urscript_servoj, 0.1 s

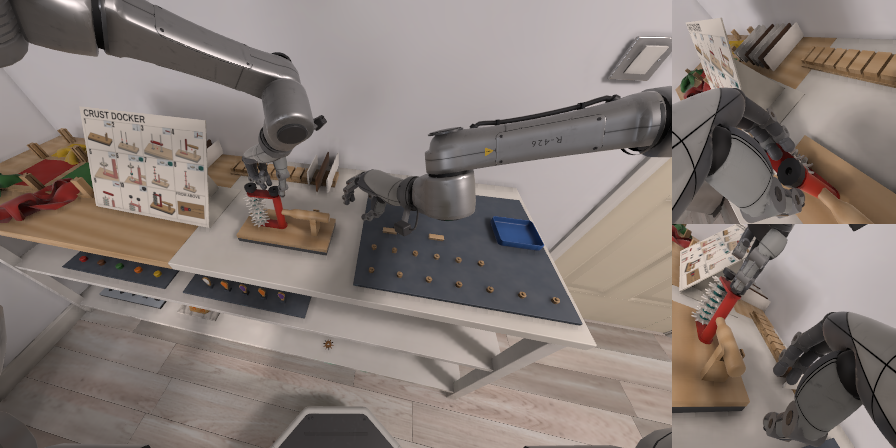R joints 94 64 -94 125 -151 32 -100, 577 -53 134, 31 28 -91, 66 62 42, 40, tips 14 23 134, 26 79 135, 7 79 136, -11 43 71. L joints 116 46 -112 97 -93 82 -56, 618 156 166, 1 -1 -100, -58 -81 0, 40, tips 14 -23 134, 26 -79 136, 7 -79 135, -11 -43 71. Torso joints 630. Base. Head 0 46. Camera 137 -1 530, 70 0 -72, 0 -100 0
servoj([1.6483, 1.1207, -1.6364, 2.1752, -2.6378, 0.5644, -1.7381]) # right
rq_move(157) # right
set_thumb([0.014, 0.023, 0.134]) # right
set_index([0.026, 0.079, 0.135]) # right
set_middle([0.007, 0.079, 0.136]) # right
set_ring([-0.011, 0.043, 0.071]) # right
servoj([2.0329, 0.8048, -1.9619, 1.6922, -1.6249, 1.4232, -0.9807]) # left
rq_move(156) # left
set_thumb([0.014, -0.023, 0.134]) # left
set_index([0.026, -0.079, 0.136]) # left
set_middle([0.007, -0.079, 0.135]) # left
set_ring([-0.011, -0.043, 0.071]) # left
set_torso([0.630])
set_base([0.000, 0.000, 0.0000])
set_head([0.0024, 0.7969])

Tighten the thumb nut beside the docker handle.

servoj([1.6501, 1.1215, -1.6369, 2.1751, -2.6360, 0.5629, -1.7385]) # right
set_thumb([0.014, 0.022, 0.134]) # right
servoj([2.0044, 0.7048, -1.9782, 1.5074, -1.4340, 1.6072, -0.7312]) # left
rq_move(155) # left
set_thumb([0.014, -0.022, 0.134]) # left
set_index([0.026, -0.079, 0.135]) # left
set_base([0.000, 0.000, 0.0001])
set_head([0.0035, 0.7967])
